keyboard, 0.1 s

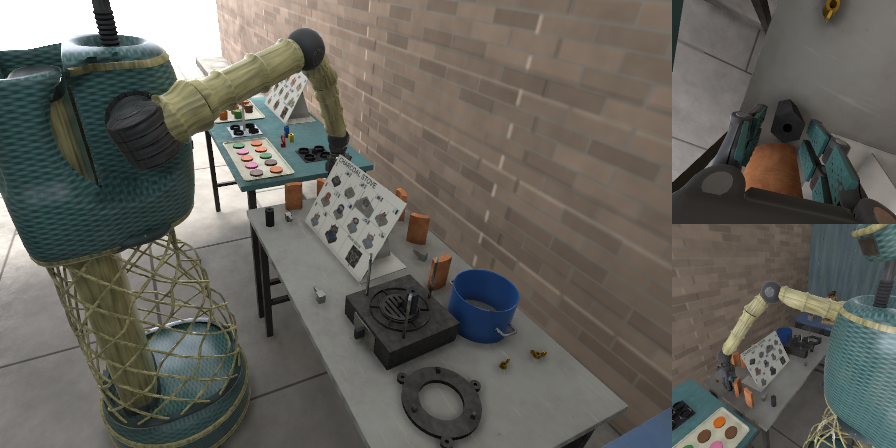R 30 829 1566, 0 100 0, 53 0 -85, 54. Base. Camera 892, 2 54 84, 100 -3 0

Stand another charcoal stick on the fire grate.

> x35
